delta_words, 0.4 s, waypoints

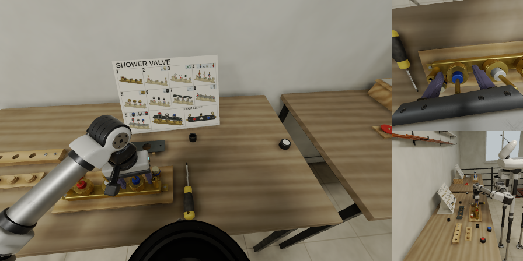R -184 493 243, -1 100 -1, -98 -1 -22, 68. Base. Head -6 47. Camera 563, 0 73 68, 100 0 0

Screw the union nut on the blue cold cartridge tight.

R right 1 close 40 B500500500
